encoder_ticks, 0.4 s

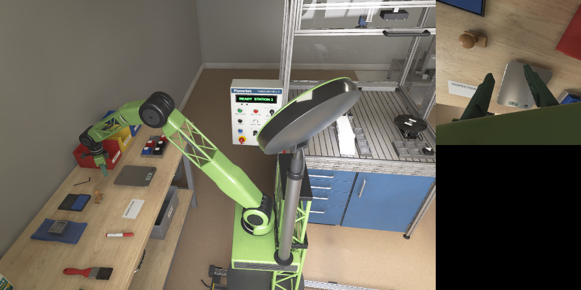R joints 10 36 86 0 58 -37, 904 -156 223, 0 0 -100, 44 -90 0, 59. Torso joints 558. Base. Camera 92 950 1296, 12 -78 -62, -99 -10 -6
2167,2459,3025,2049,2710,1630,59,558,0,0,2048

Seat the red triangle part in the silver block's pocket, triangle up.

2178,2456,3032,2051,2705,1609,59,558,0,0,2048
